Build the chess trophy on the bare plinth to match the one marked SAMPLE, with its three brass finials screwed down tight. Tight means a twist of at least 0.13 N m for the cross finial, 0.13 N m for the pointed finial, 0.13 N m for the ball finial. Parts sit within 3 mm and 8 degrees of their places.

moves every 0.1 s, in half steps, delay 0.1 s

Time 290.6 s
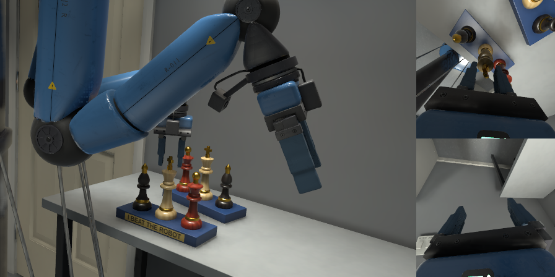C511 R539537387545589491524497597094e450534404 L482573518500600500598500520039e405531502

L500498500500400500500
L500498500500400500500
L500500500500402500500
L500500500500402500500
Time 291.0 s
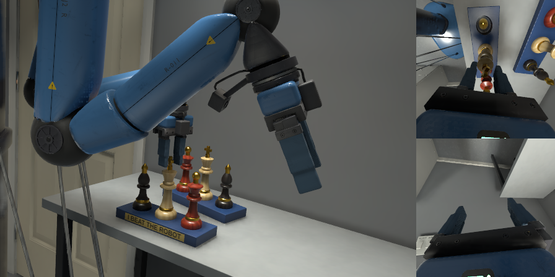C511 R539537387545589491524497597094e450534404 L482573518500600500557500582039e405531502

L500500500500402500500
L500500500500400500500
L500500500500402500500
L500500500500416500500
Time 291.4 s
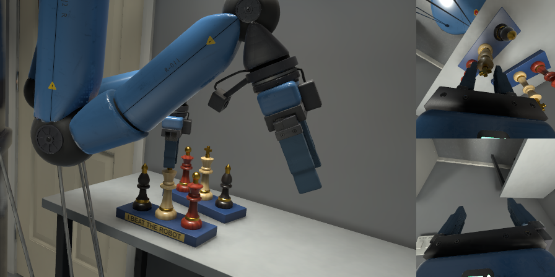C511 R539537387545589491524497597094e450534404 L482573518500600500486500599039e406531502

L500500498500434500500
L500498498500462500500
hold
hold
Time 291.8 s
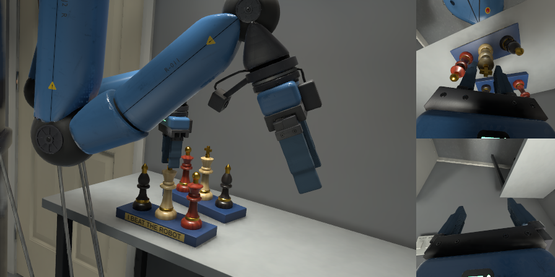C511 R539537387545589491524497597094e450534404 L482573518500600500456500590039e406531502

L500500500500500500461
hold
hold
hold
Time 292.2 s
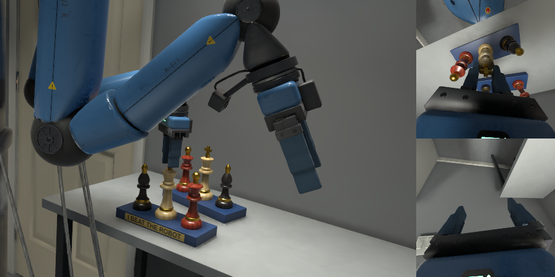C511 R539537387545589491524497597094e450534404 L482573518500600501455499590025e406531502

L500500500
hold
L500500500498504500500
L500500500498528500500
L500500500500554498500
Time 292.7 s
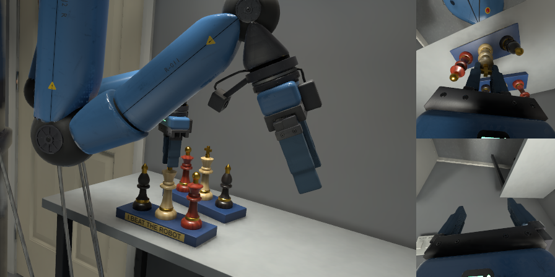C511 R539537387545589491524497597094e450534404 L482573518500600500457500590025e406531502

L500500500500576498500
L500500500500592500500
L500500500500596500500
L500500500500598500500
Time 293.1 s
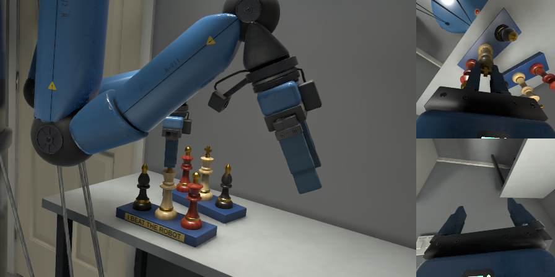C511 R539537387545589491524497597094e450534404 L482573518500600500510500600025e405531502

L500500500500598500500
L500500500500598500500
L500500500500598500500
L500500500500598500500
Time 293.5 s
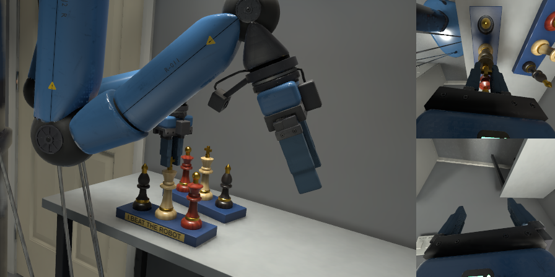C511 R539537387545589491524497597094e450534404 L482573518500600500575500566025e405531502

L500500500500598500500
L500500500500598500500
L500500502500598500500
L500500502500598500500
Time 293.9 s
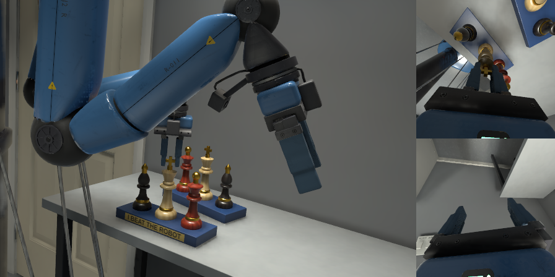C511 R539537387545589491524497597094e450534404 L482573518500600500600500498025e405531502

L500500502500598500500
L500500500500596500500
L500500500500584500500
L500500500500568500514
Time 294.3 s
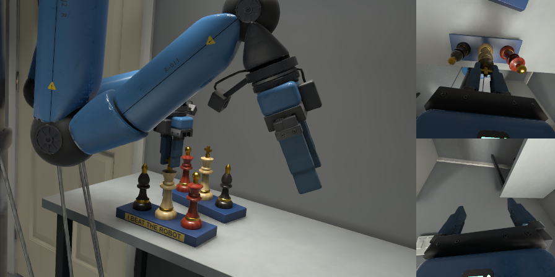C511 R539537387545589491524497597094e450534404 L482573518500600500566500425025e405531502

L500500500500542500500
L500500500500518500500
hold
hold
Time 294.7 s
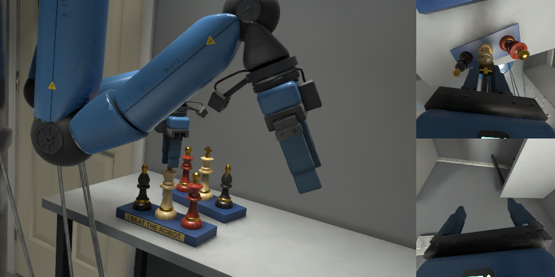C511 R539537387545589491524497597094e450534404 L482573518500600500544500410037e406531502

hold
L500500500
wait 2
L500500500500472500500
L500500500500444500500
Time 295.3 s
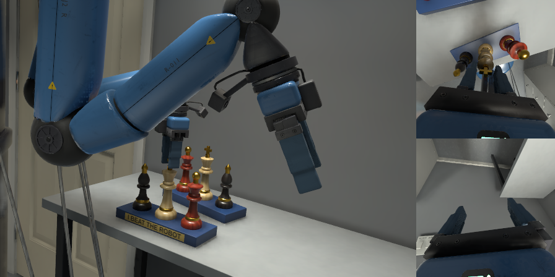C511 R539537387545589491524497597094e450534404 L482573518500600500552500414039e406531502

L500500500500422500500
L500500500500408500500
L500498500500402500500
L500498500500400500500
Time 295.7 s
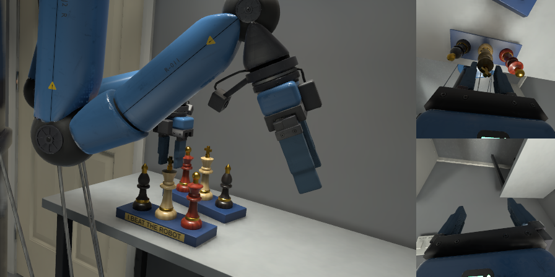C511 R539537387545589491524497597094e450534404 L482573518500600500590500456039e405531502

L500500500500402500500
L500500500500402500500
L500500500500400502500
L500500500500400502500
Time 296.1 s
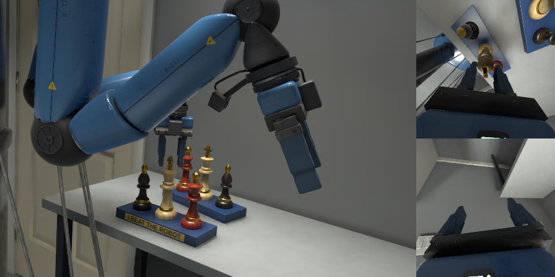C511 R539537387545589491524497597094e450534404 L482573518500600500596500529039e405531502

L500500500500402500500
L500500500500402500500
L500500500500400500500
L500498500500400500500
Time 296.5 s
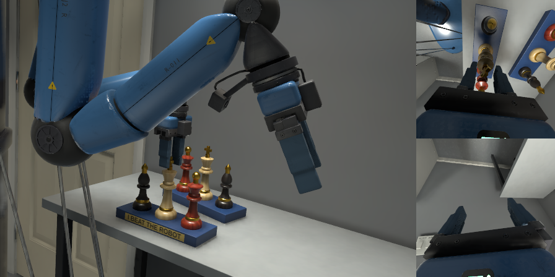C511 R539537387545589491524497597094e450534404 L482573518500600500541500591039e406531502

L500498500500402500500
L500500500500404500500
L500500500500416500500
L498500500500434500500
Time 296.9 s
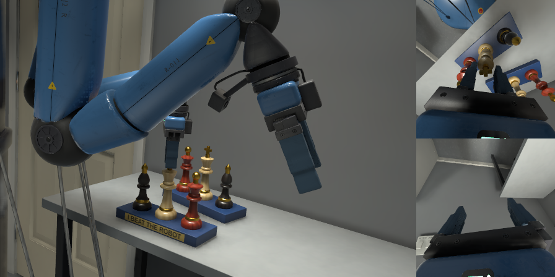C511 R539537387545589491524497597094e450534404 L482573518500600500472500596039e406531502

L500500500500462500500
L500500500
hold
L500500500500500500461
hold
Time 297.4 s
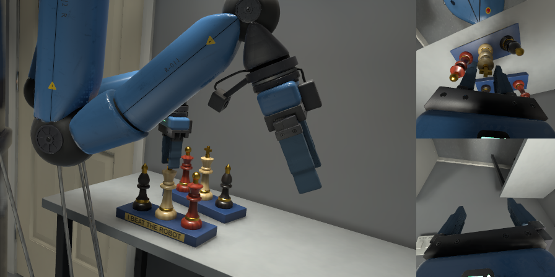C511 R539537387545589491524497597094e450534404 L482573518500600500456500590039e406531502

hold
hold
hold
hold
L500498500500504500500
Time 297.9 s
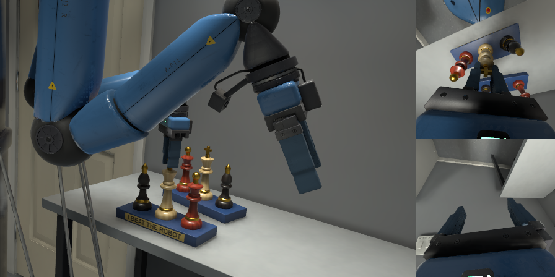C511 R539537387545589491524497597094e450534404 L482573518500600500456500590025e406531502

L500498500500526500500
L500498500500554500500
L500498500500576500500
L500498500500592500500
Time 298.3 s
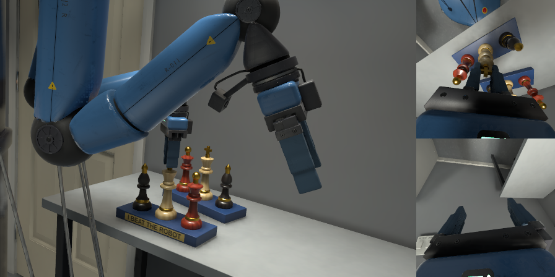C511 R539537387545589491524497597094e450534404 L482574518500600500475500597025e406531502

L500498500500598500500
L500498500500598500500
L500498500500598500500
L500498500500598500500
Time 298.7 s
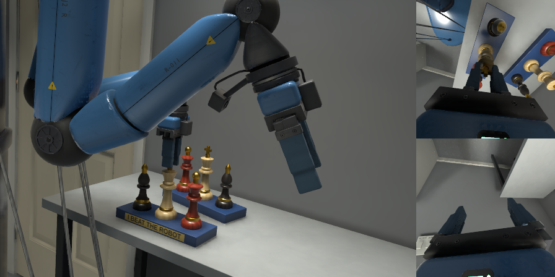C511 R539537387545589491524497597094e450534404 L482574518500600500545500589025e406531502

L500498500500598500500
L500498502500598500500
L500498502500598500500
L500500502500598500500
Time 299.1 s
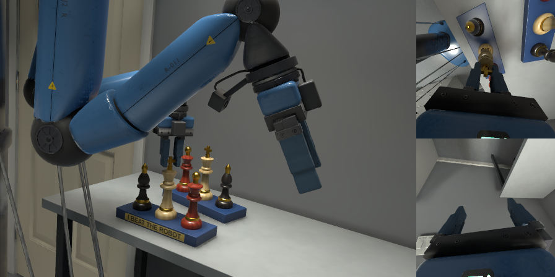C511 R539537387545589491524497597094e450534404 L482574518500600500597500525025e405531502

L500500502500598500500
L500500502500598500500
L500500502500598500500
L500500502500596500500
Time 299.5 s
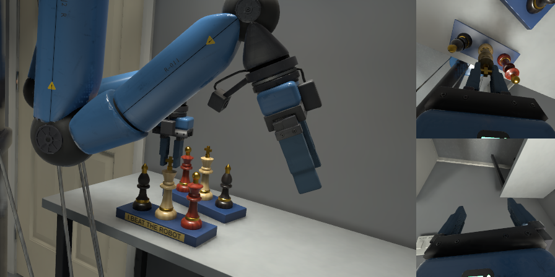C511 R539537387545589492524497597094e450534404 L482574518500600500588500453025e405531502

L500500502500584500500
L500500502500566500514
L500500502500540500500
L502498502500518500500
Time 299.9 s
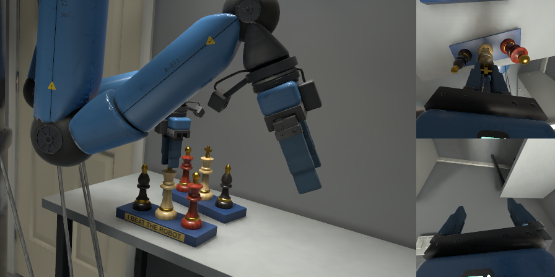C511 R539537387545589492524497597094e450534404 L482574518500600500548500413025e405531502

hold
L500500500
hold
hold
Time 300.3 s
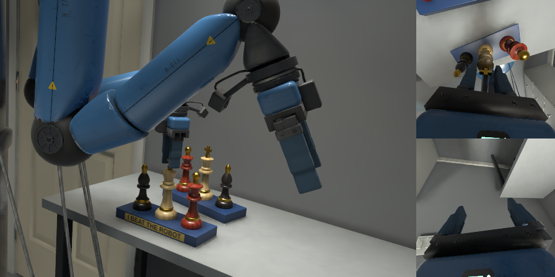C511 R539537387545589491524497597094e450534404 L482574518500600500544500410039e406531502

hold
hold
hold
L500500500500474500500
L500500500500444500500
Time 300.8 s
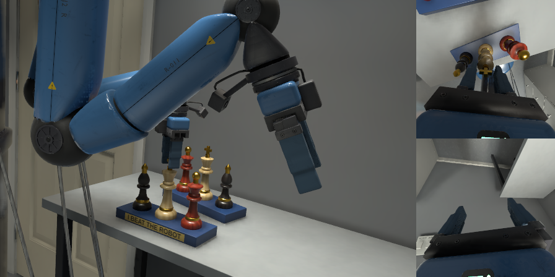C511 R539537387545589491524497597094e450534404 L482574518500600500547500412039e406531502

L500500500500420500500
L500500500500406500500
L500500500500402500500
L500498500500400500500
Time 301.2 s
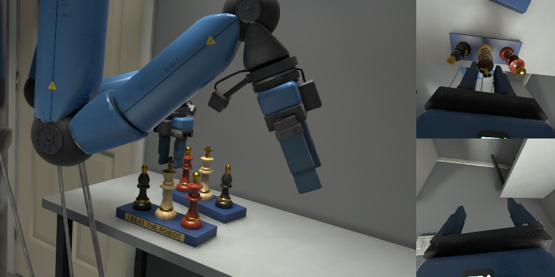C511 R539537387545589491524497597094e450534404 L482574518500600500590500456039e406531502

L500498500500400500500
L500500500500400500500
L500500500500400500500
L498500500500400500500
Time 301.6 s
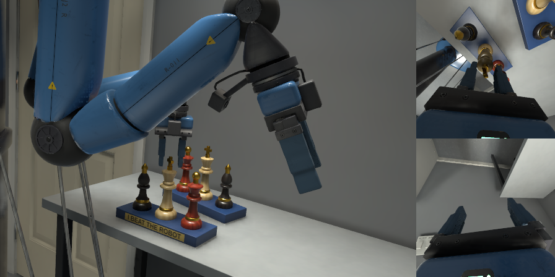C511 R539537387545589491524497597094e450534404 L482574518500600500598500521039e406531502

L498500500500400500500
L500500500500398500500
L500500500500398500500
L500500500500400500500
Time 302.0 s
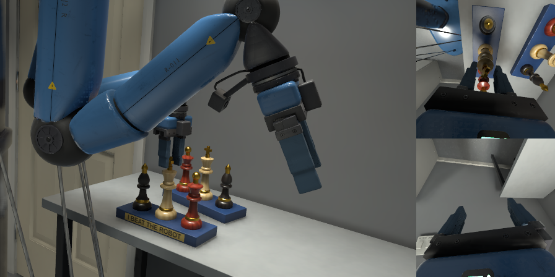C511 R539537387545589491524497597094e450534404 L482574518500600500555500584039e405531502

L500498500500400500500
L500498500500400500500
L500500500500400500500
L500500498500400500500
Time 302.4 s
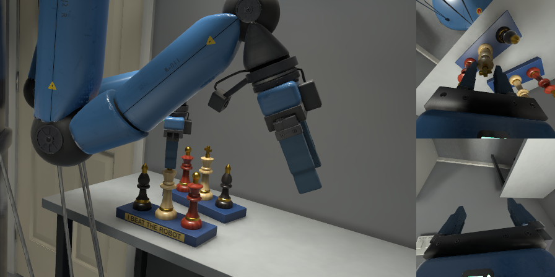C511 R539537387545589491524497597094e450534404 L482573518500600500472500596039e405531502

L500500500500400500500
L500500500500400500500
L500500500500400500500
L500498500500400498500
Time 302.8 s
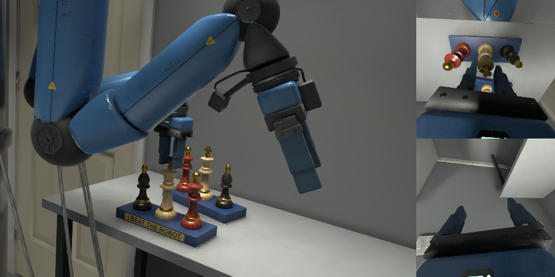C511 R539537387545589491524497597094e450534404 L482574518500600500419499558039e406531502

L500498500500400498500
L500500500500402500500
L500500500500414500500
L500500500500432500500
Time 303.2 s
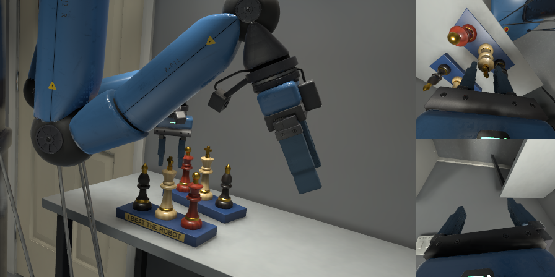C511 R539537387545589491524497597094e450534404 L482574518500600500402500478039e406531502

L500500500500462500500
L500500500500488500500
hold
L500500500500500500461
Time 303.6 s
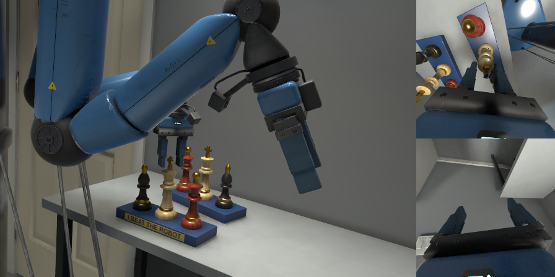C511 R539537387545589491524497597094e450534404 L482574518500600500411500455039e406531502

hold
hold
hold
hold
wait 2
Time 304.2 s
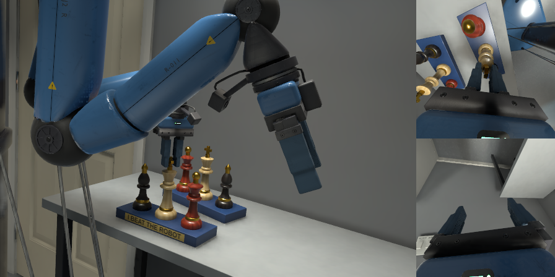C511 R539537387545589491524497597094e450534404 L482574518500600500410500455008e406531502

hold
L500498500500506500500
L500498500500530500500
L500498500500560500500
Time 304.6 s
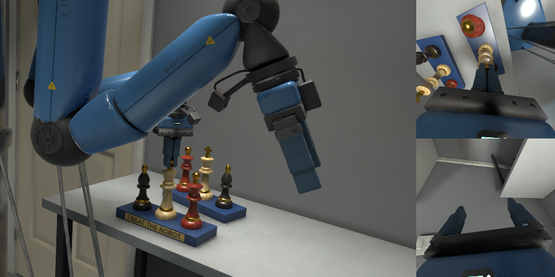C511 R539537387545589491524497597094e450534404 L482574518500600500408500460007e405531502

L500498500500584500500
L500498500500600500500
L500498500500606500500
L500498500500608500500
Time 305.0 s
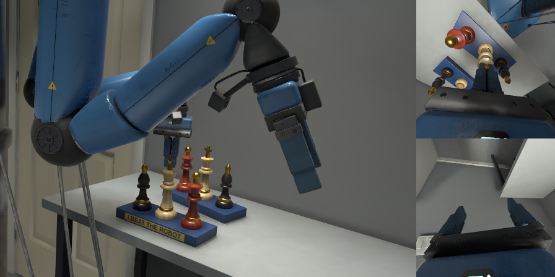C511 R539537387545589491524497597094e450534404 L482574518500600501403500525007e405531502

L500498500498608500500
L500498500500610500500
L500498500500608500500
L500498500500608500500
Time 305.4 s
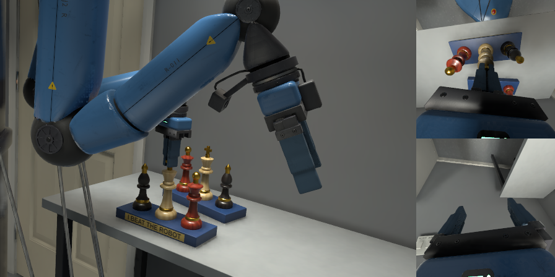C511 R539537387545589491524497597094e450534404 L482574518500600500444500583007e405531502

L500498500500610500500
L500498500500610500500
L500500500500608500500
L500500500500608500500
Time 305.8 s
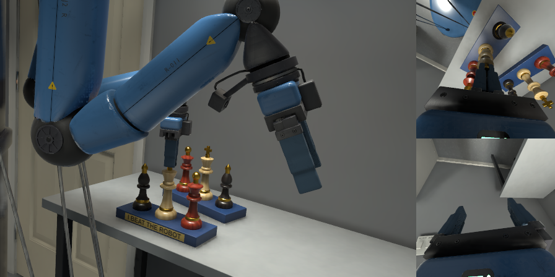C511 R539537387545589491524497597094e450534404 L482574518500600500534500594007e405531502

L500500500500608500500
L500500500500608500500
L500500500500610500500
L500500500500610500500
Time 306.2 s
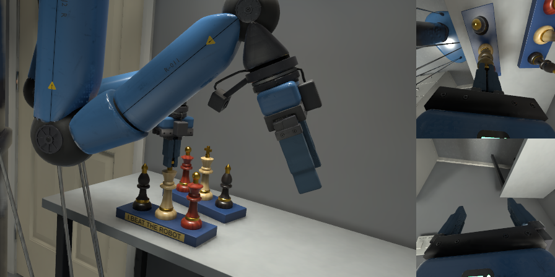C511 R539537387545589491524497597094e450534404 L482574518500600500592500539007e405531502

L500500502500608500500
L500500502500608500500
L500500502500608500500
L500500500500606500500
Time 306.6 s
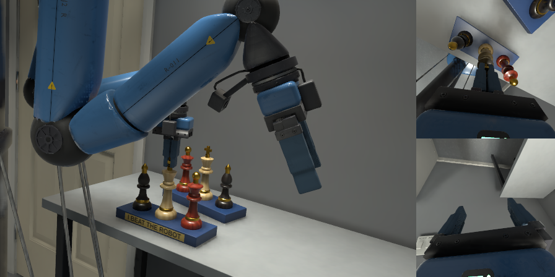C511 R539537387545589492524497597094e450534404 L482574518500600500591500458007e405531502

L500500500500592500500
L500500500500574500531
L500500500500546500500
L500500500500520500500
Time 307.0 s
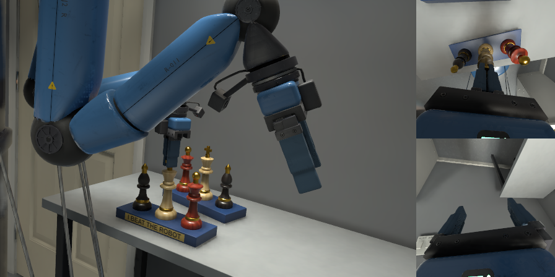C511 R539537387545589491524497597094e450534404 L482574518500600500552500415007e405531502

L500500500500506500500
hold
hold
L500498500
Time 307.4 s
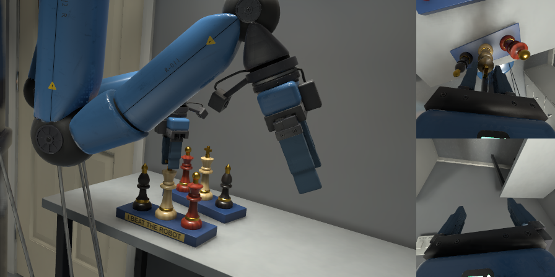C511 R539537387545589491524497597094e450534404 L482574518500600500544500410038e405531502

hold
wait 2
L500500500500472500500
L500500500500442500500
L500500500500420500500
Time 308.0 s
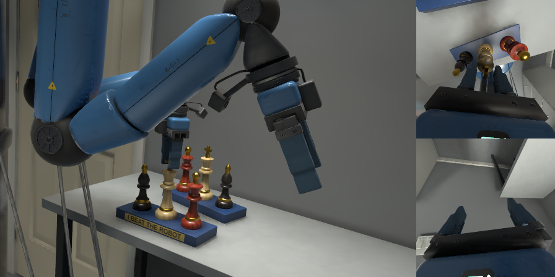C511 R539537387545589491524497597094e450534404 L482574518500600500552500414038e405531502

L500500500500408500500
L500500500500402500500
L500500500500400500500
L500500500500398500500
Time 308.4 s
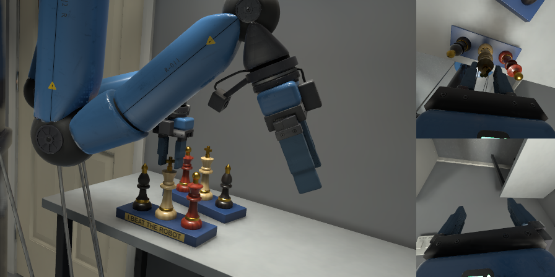C511 R539537387545589491524497597094e450534404 L482574518500600500597500474038e405531502

L500500500500400500500
L500498500500400500500
L500498500500400500500
L500500500500400500500
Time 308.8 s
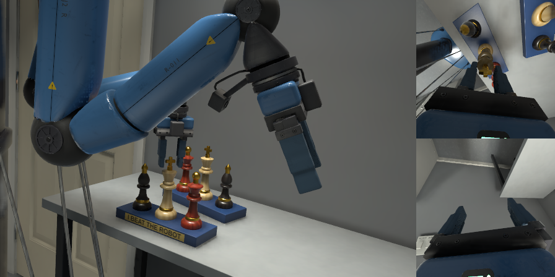C511 R539537387545589491524497597094e450534404 L482574518500600500587500549038e405531502

L500500500500400500500
L498500500500400500500
L498500500500400500500
L500500500500400500500
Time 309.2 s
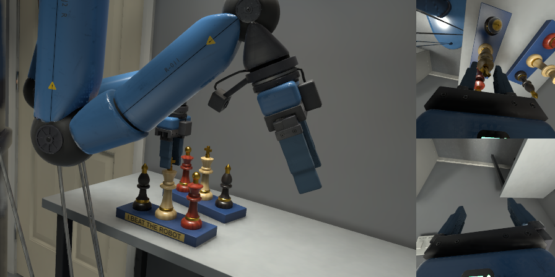C511 R539537387545589491524497597094e450534404 L482574518500600500529500596038e405531502

L500500500498400500500
L500500500498400500500
L500498500500400500500
L500498500500400500500
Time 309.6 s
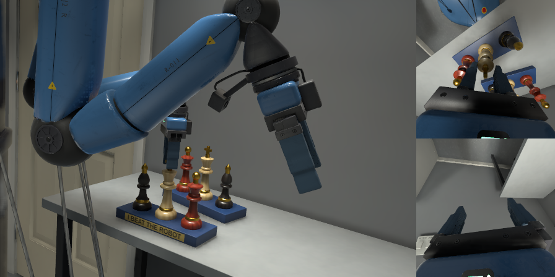C511 R539537387545589491524497597094e450534404 L482574518500600500455500589038e405531502

L500500500500400500500
L500500500500400500500
L500500500500400500500
L500500500500400500500
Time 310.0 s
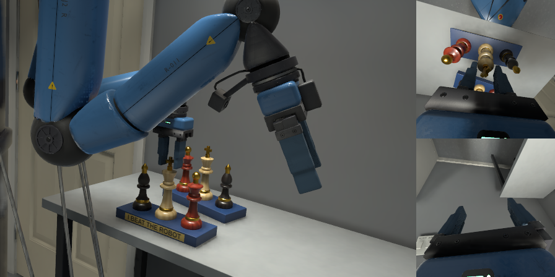C511 R539537387545589491524497597094e450534404 L482574518500600500406500533038e405531502

L500500500500402500500
L500500500500414500500
L500500500500432500500
L500498500500462500500
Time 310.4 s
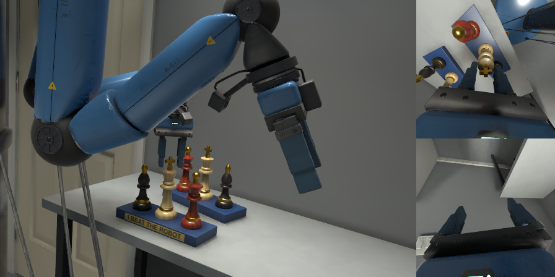C511 R539537387545589491524497597094e450534404 L482574518500600500404500471038e405531502

hold
hold
L500500500500500500462
hold
hold
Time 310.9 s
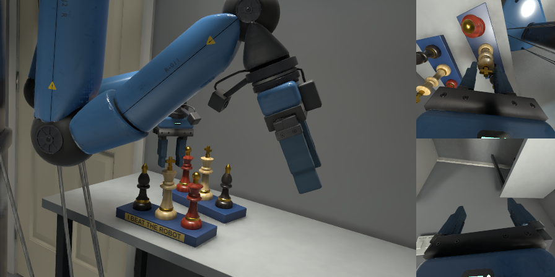C511 R539537387545589491524497597094e450534404 L482574518500600500410500455038e406531502

hold
hold
hold
L500500500500506500500
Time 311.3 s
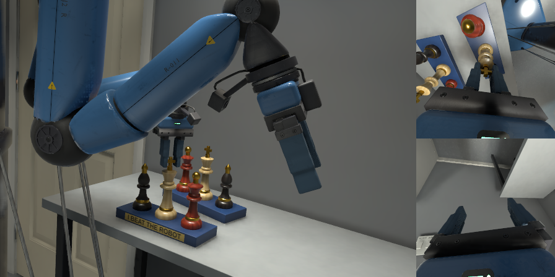C511 R539537387545589491524497597094e450534404 L482574518500600500410500456025e406531502

L500500500500528500500
L500500500500556500500
L500500500500580500500
L500500500500594500500
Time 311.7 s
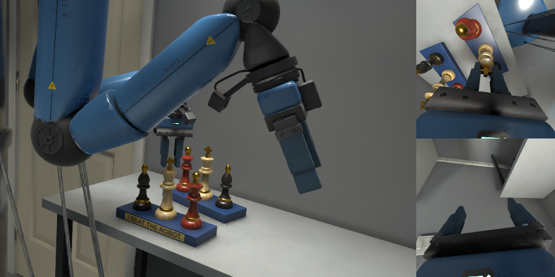C511 R539537387545589491524497597094e450534404 L482574518500600500403500476025e405531502

L500500500500600500500
L500500500500600500500
L500500500500600500500
L500500500500602500500
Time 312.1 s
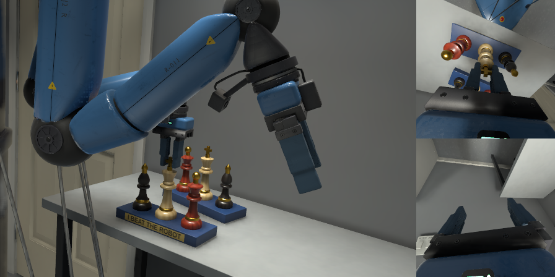C511 R539537387545589491524497597094e450534404 L482574518500600500417500556025e405531502

L500500500500602500500
L500500500500602500500
L500500500500602500500
L500500500500602500500
